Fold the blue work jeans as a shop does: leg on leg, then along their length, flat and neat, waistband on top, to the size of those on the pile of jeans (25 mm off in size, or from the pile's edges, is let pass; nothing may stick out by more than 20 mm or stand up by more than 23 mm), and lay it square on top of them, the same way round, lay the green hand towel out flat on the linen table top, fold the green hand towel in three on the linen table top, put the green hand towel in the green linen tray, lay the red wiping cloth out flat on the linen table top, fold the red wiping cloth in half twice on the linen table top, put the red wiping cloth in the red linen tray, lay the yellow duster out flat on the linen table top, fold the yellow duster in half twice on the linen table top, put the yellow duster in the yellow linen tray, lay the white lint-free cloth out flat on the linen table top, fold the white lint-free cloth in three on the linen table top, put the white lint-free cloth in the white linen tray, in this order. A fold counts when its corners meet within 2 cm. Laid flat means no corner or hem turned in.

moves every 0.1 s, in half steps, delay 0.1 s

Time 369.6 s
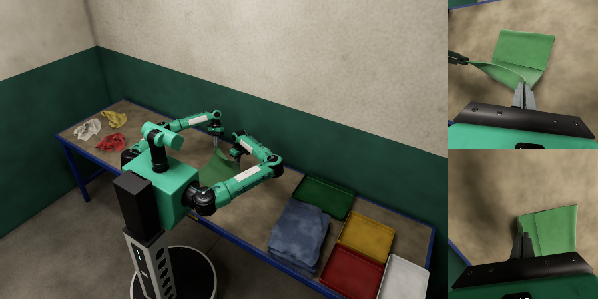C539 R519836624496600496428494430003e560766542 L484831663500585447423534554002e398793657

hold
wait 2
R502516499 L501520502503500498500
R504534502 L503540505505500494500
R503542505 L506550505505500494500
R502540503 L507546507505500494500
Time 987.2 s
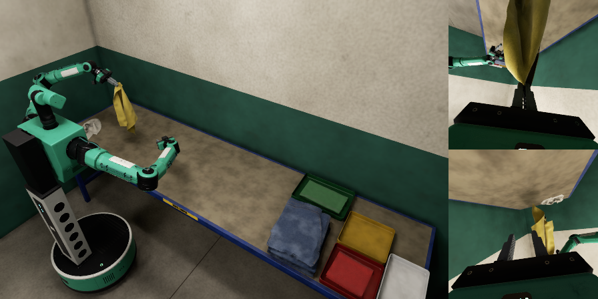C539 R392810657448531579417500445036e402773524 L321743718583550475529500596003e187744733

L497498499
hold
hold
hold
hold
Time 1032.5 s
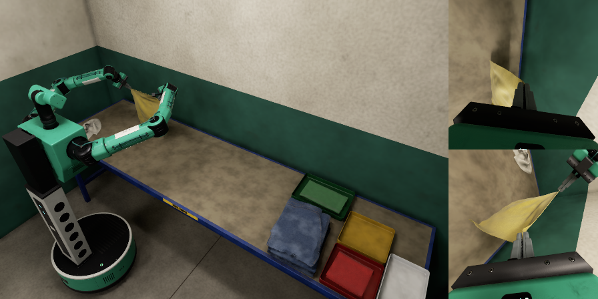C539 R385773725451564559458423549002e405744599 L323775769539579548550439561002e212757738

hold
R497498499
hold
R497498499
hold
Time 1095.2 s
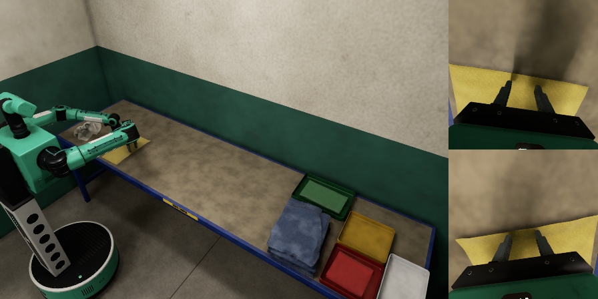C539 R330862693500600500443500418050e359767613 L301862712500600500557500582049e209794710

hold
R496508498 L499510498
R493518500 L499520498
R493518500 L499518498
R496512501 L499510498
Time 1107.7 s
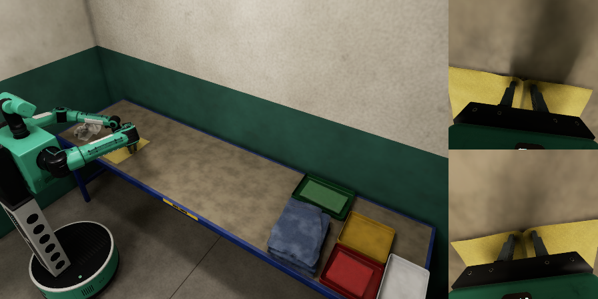C539 R329867693500600500444500417033e358771614 L301867712501600500557500582033e209797709

R501504497500500500494 L497504499500500500494
hold
L499506498
hold
R502504499500500500494 L497506499501500502495
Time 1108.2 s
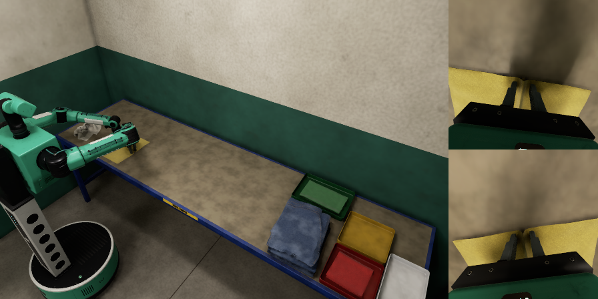C539 R329867693500600500444500417028e358771614 L301867712501600500557500582027e209797709

hold
R501506497500500500495 L497506499500500500494
hold
R501504497499500498494 L497506499500498500494
hold
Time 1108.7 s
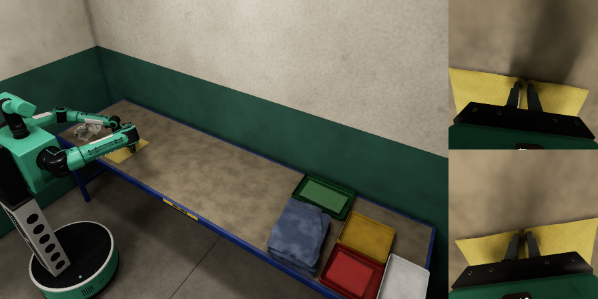C539 R329867693499600501443500418012e358771614 L301867712500600500557500582012e209797709

R502504499500500500496 L498506501500500500496
hold
R502504499500500500495
hold
hold
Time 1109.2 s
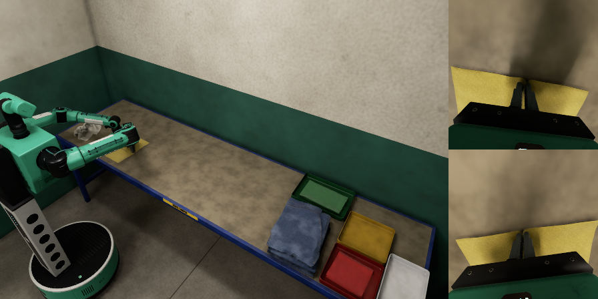C539 R329867693499600500443500418004e358771614 L301867712500600500557500582007e209797709

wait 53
R499494498499500498500 L497496499
R499484498 L498484501
R499470498 L498472501500500500495
R498460497499500498500 L497460499
R498458497 L497458499
R499460498502500499500 L497458499
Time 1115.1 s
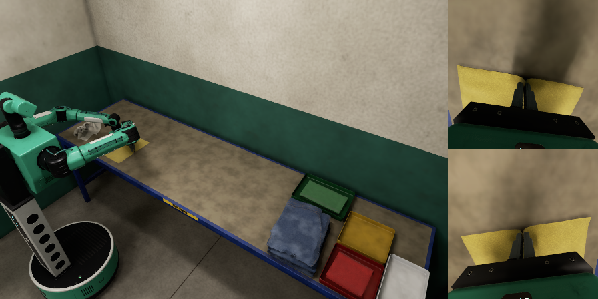C539 R329862693500600499444500417004e359768613 L301862713500600500557500582004e208794710

R499462498502500499500 L499462498503500501500
R499460498502500499500e499476498 L501460497
R499460498502500499500 L499462498502500499500e503482505
R499460498502500496500 L497460499502500499500
R499458498 L499456498
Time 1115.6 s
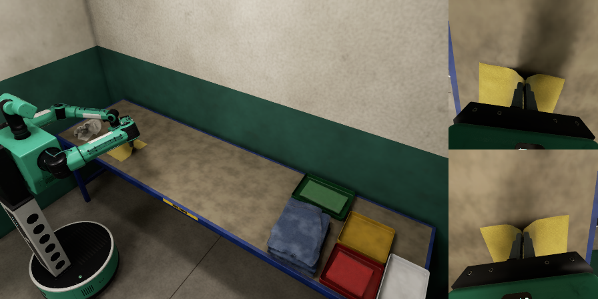C539 R329852693501600501444501417004e360762612 L301852712500600501557499582004e208790712

R498462497502500499500 L498462497502500499500
R499460498503500498500 L500460500503500498500
R500460500505500497500 L500460500505500497500
R500460500505500497500 L500460500505500497500
R500460500505500497500 L500460500505500497500
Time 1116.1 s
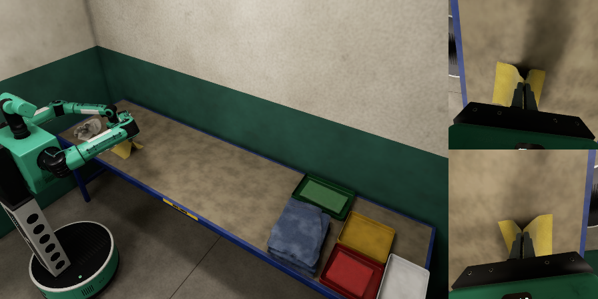C539 R329841694504600504444505418004e360755610 L301841713502600504556495582004e207785713

R502460499505500497500 L501460497505500497500
R500460500505498497500 L499460498507500495500
R500460500505498497500 L500460500507500495500
R498460501505500497500e498476497 L500460500505500497500
R499468498505500497500 L499468498503500498500
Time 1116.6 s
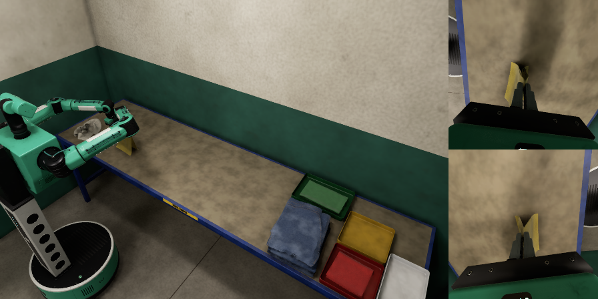C539 R329832694506600508444510417004e361750607 L301832713506599509556490582004e205780714

R499478498 L499478498503500498500
R499488498502500499500 L499488498
hold
hold
hold
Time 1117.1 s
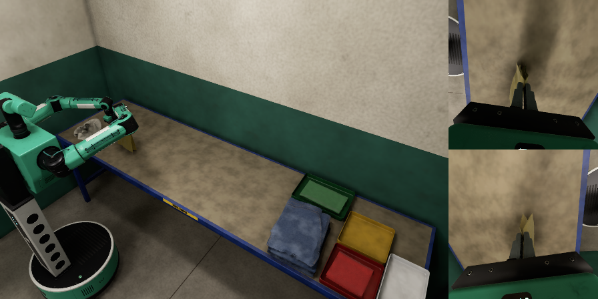C539 R329826694508599511445513418004e361746606 L302826713507599511556487582004e205777714

hold
hold
hold
hold
hold
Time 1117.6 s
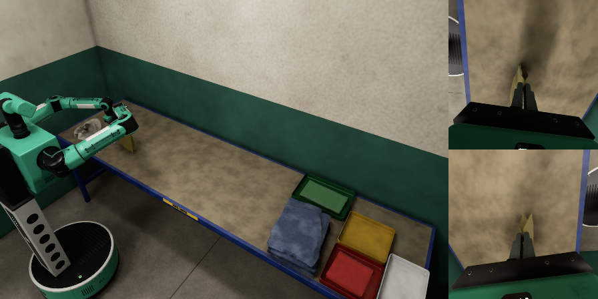C539 R329826694508599511445513418004e361746606 L302826713507599511556487582004e205777714

hold
hold
hold
hold
hold
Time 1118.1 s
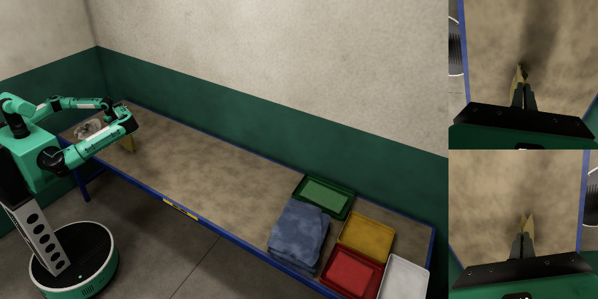C539 R329826694508599511445513418004e361746606 L302826713507599511556487582004e205777714

hold
hold
hold
hold
hold
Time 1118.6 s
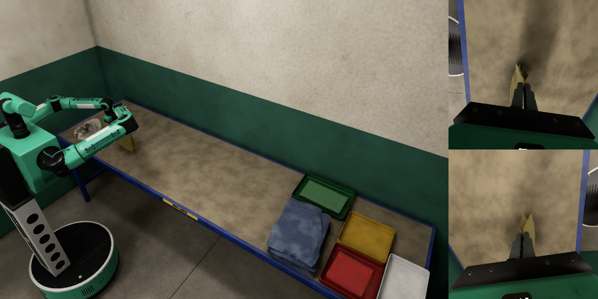C539 R329826694508599511445513418004e361746606 L302826713507599511556487582004e205777714

hold
hold
hold
hold
R498506497503500498500 L497506495503500498500
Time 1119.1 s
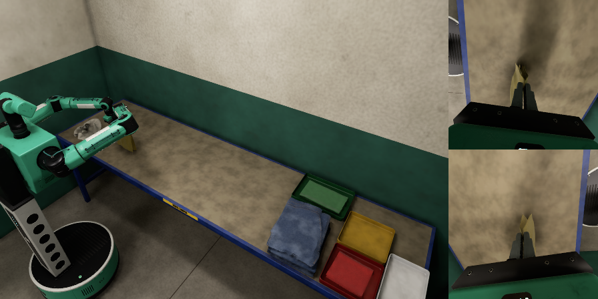C539 R329826694508599511445513418004e361746606 L302826713507599511556487582004e205777714

R497514495505500497500 L495516493505500497500
R494524492507500495500 L494524492507500495500
R493528490508500494500 L495528489508500494500
R489524483508500494500 L490524485508500494500
R485516479508500494500 L485516479507500495500e485506503
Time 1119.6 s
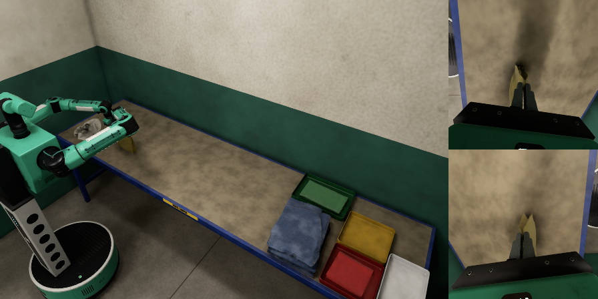C539 R328831693511598515445519419004e362747605 L301831712510598516555481581004e203780715

R482508474507500495500e503494493 L480510475507502495500e483502504
R482504471507500495500e503490493 L479506473507502495500
R481504472507500495500e503494493 L480504470505500497500
R481506472505500497500e504498495 L481506472505500497500
R484508472505500497500e502500496 L482508471505500497500
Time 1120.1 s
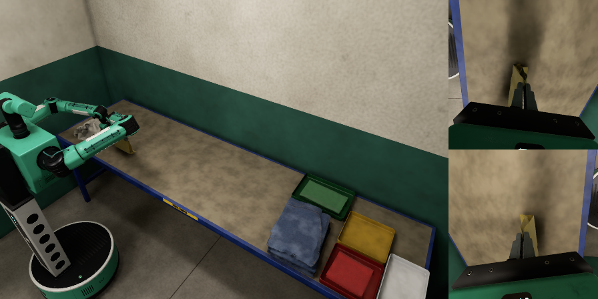C539 R324834686515596522446527420004e364746603 L296834705515597522555474580004e198781715

R484508472505500497500 L484508472507500495500
R482510474507500495500 L482512474507500495500
R484512477507500495500 L483514475507500495500
R484518477507500495500 L484518477505500497500
R484522477505500497500 L485520479505500497500
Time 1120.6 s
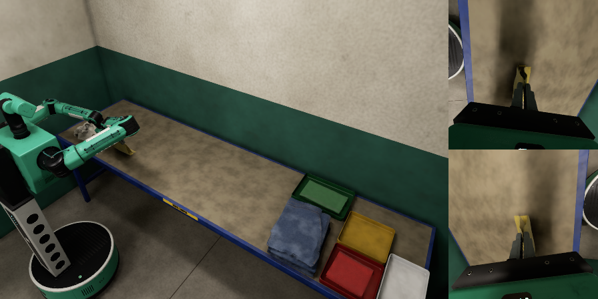C539 R320837680519595527447533422004e364745601 L292837698518595527554467578004e194783716

R487522477505500497500 L485520479507500495500
R487520477507500495500 L484520477507500495500
R484520477507500495500 L484520480507500495500
R484522477507500495500 L485522481507500495500
R487524477507500495500e497512509 L486522480507500495500
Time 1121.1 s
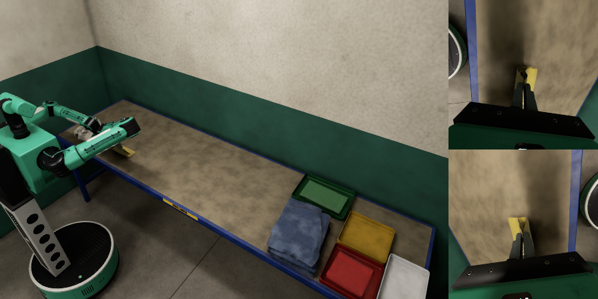C539 R316843674522592532448539424004e365748602 L288843693522592532552461576004e192787715

R488524479507500495500 L486522480505500497500
R486524480504500495500 L485524481505500497500
R486524480504500495500 L485524481507500495500
R488522482505500497500 L485524481507500495500
R488524479505500497500 L485524481506500498500
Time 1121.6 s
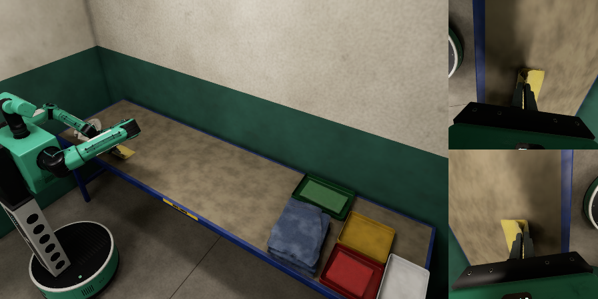C539 R312850669526590536450544426004e364753604 L284850688525590537551455574004e191792714

R488526479507500495500 L486524480506500498500
R489524481507500495500 L488522482505500497500
R488524479505500497500 L486524480505500497500
R486522480505500497500 L485524479505500497500e502514496
R486522480 L486522480
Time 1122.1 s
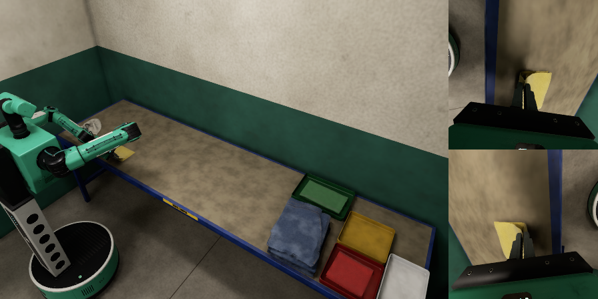C539 R309857664528587541451550428004e364760606 L281857683528587541550451571004e190798713

R488522479502500496500 L486522480503498498500
R487522477e492520513 L485522479
R487522477503500498500e493520512 L484520480503500498500
R488516482 L486514483e498516497
R490512482 L489512483
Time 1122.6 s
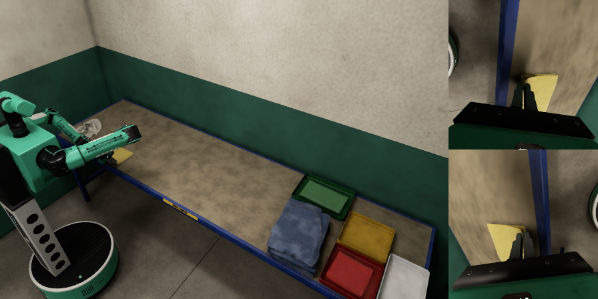C539 R306863659530585543453553429004e362765609 L277863678530585543548448570004e190801711

hold
hold
hold
hold
R499498498500500500514 L496498498500500500515
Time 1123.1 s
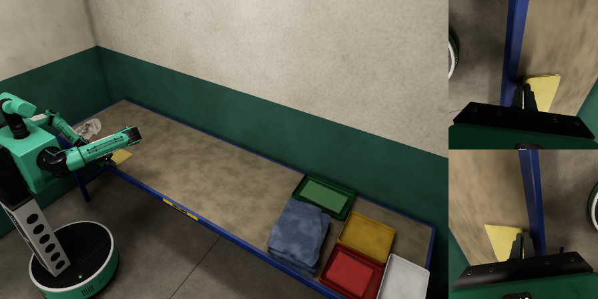C539 R304865657530585544453553430004e362768609 L276864676530585544548447570004e190803711

R499498496500500500509 L496498498500500500509
R499496496 L498496497
R498496497499500498503 L499496496501500502506
R496496498 L498496497
R496496498 L497496495500500500500
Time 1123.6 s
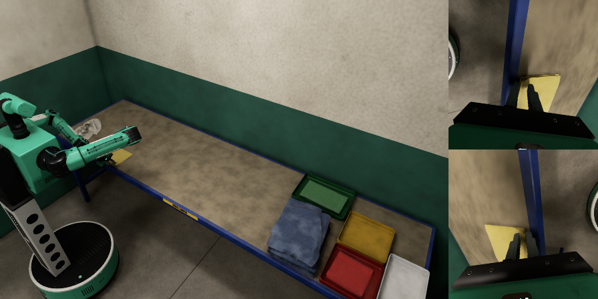C539 R304864656530585543453553429020e362768609 L276864676529585544548447570020e190803711

R494498492498500501500 L493496490497500502500
R490498485495500503500e498494501 L491498487495500503500
R489498483493502505500e501492502 L490498485495500503500
R489496483495500503500 L489498483495500503500
R490498482495500503504 L490498482495500503500
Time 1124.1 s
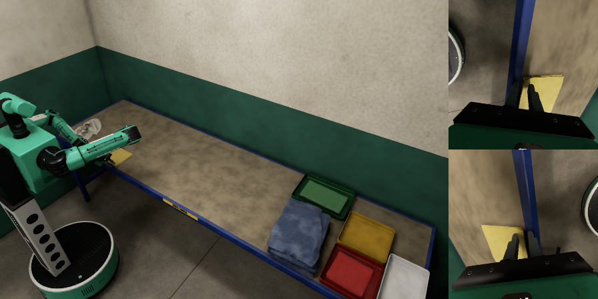C539 R302863654529587540451549428020e362767610 L274863673528587541549451572020e190803711

R489502481493500505500 L489502483493500505505
R489498483495500506500 L490498485493500505500
R490496485493500505500 L490496485493500505500
R495486489492500506500 L490486490492500506500
R502476492488500508500 L491476497488500508500
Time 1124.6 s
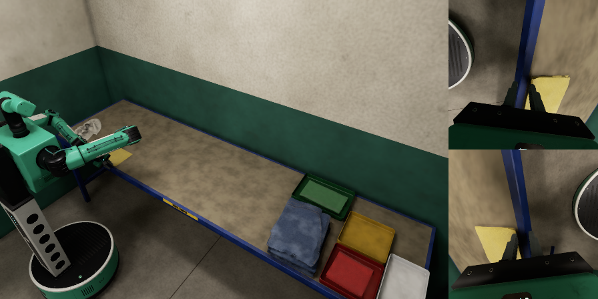C539 R300863650525590535450543425024e362767609 L271863669524590535551457574025e189803711

R504470492487500509505 L491470501487500509500
R505470494487500509504 L491470501487500509503
R505470494487500509500 L491470501487500509500
R504470492487500509500 L491470501487500509500
R504470492487500509500e508468480 L492470503487500509500
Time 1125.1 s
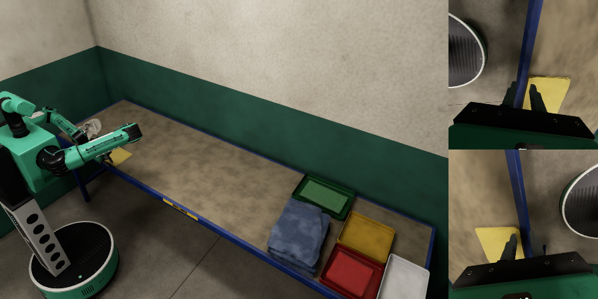C539 R301856648517596524447529421028e366759604 L269856670516596524554471579028e187798713

R505472494487500509500e506470481 L492472503487500509500
R502480496492500506505 L496482501
L499490498498500501505
hold
R499500498500502500497 L499500498500500500497
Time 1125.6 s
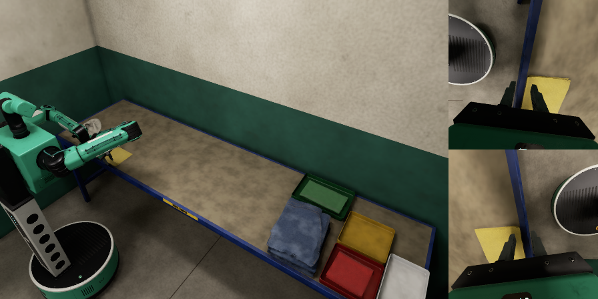C539 R302851647512598516445520419033e367753600 L268851670512598517556479581033e186795714

hold
hold
L499498498
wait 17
R503504505498500501503 L505504504498500501503
R506508513495500503495 L512508511495500503495
R509512520493500505500 L518512516492500506500
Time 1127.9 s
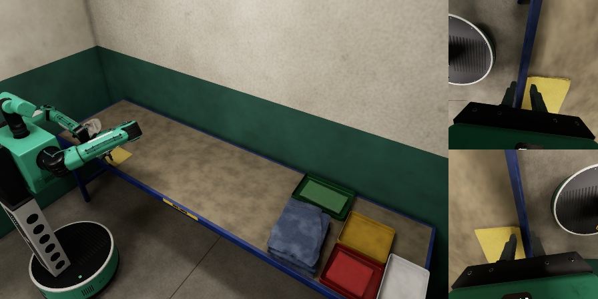C539 R302852648512598516445520419031e367753600 L268852671511598516556480581031e186795714

R511514527492500506490 L521516520492500506494
R510516529492500506500 L522518521492500506500
R510516529492500506496 L522516521492500506497
R509516528492500506500 L522514519492500506500
R511516526492500506497 L522514519492500506497
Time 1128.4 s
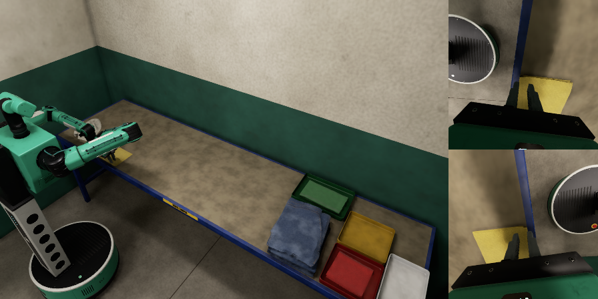C539 R305856654507599509444512418018e367756602 L273856676506599509556489582018e188796713

R511516527492500506500 L524516520492500506500
R511518527492500506500 L521518520492500506500
R509524520493500505500 L516524516493500505500
R506528513495500503500e493520512 L510530510497500502500
R502526506e494516509 L502528503498500501500
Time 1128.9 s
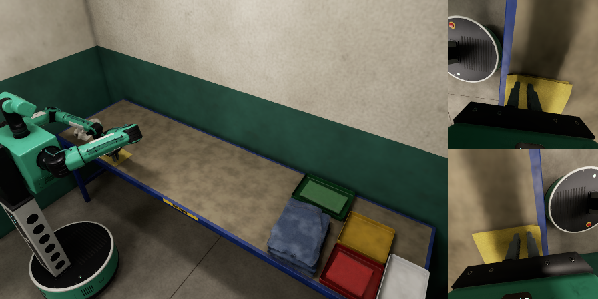C539 R308862662501600500444501417015e365762605 L280862682500600501557499582016e193798712

R498520501500500500503e496514505 L500518500500500500503e504506499
Re499510503 L499506498
R499500498503500501496 L499500498500500500495
hold
R501500497500500500500
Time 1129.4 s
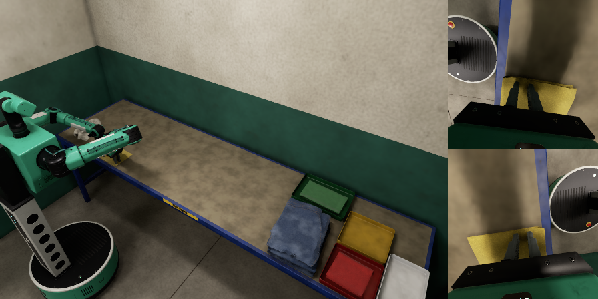C539 R308866663500600499444500417015e364764606 L280866682499600500557501582014e193799712

hold
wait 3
R499500498
R497502495 L498500497
R493502490 L493500490
R490500485 L490500485
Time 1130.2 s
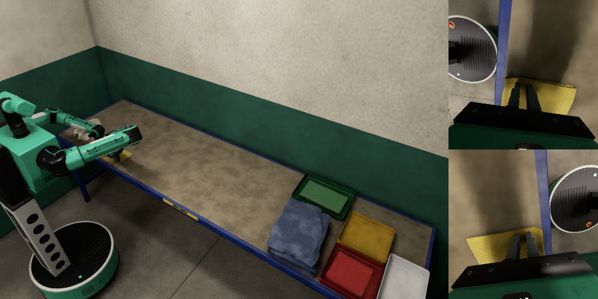C539 R308867663500600499444500417014e364765606 L280866682499600500557501582013e193799712

R488500482 L488500482
R488502482 L488500482
R490500482 L489500483
R490500482 L489500483
R489500483 L489502483
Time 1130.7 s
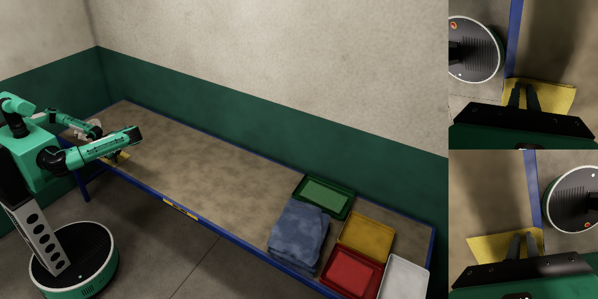C539 R306867659500600500444500417014e365765605 L277866678500600500557500582013e192800712

R489500483 L489500483
R489500483 L489500483
R491500487 L491500487
hold
hold
